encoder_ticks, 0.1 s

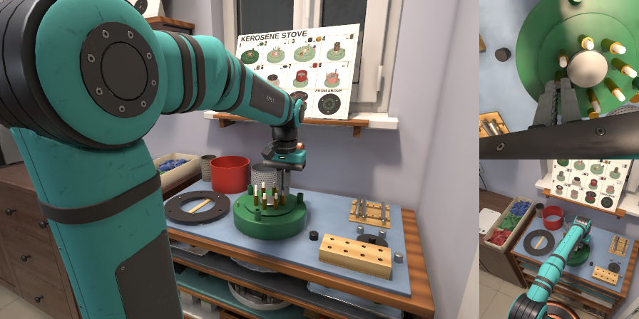R joints -11 -9 115 0 74 -3, 544 91 122, 0 0 -100, -23 97 0, 7. Camera -87 -268 449, 73 61 -31, 63 -78 -3
1926,1943,3359,2048,2886,2016,7

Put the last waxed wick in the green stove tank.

1929,1943,3359,2054,2887,2012,22
